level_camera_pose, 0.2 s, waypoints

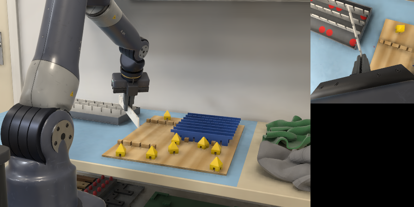R -83 295 1177, -11 91 40, 97 0 26, 3. Base. Camera 1171, 0 23 97, 100 -2 0
R479574544489591540597500526003 B500500500

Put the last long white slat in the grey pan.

R473574548484591539593500538000
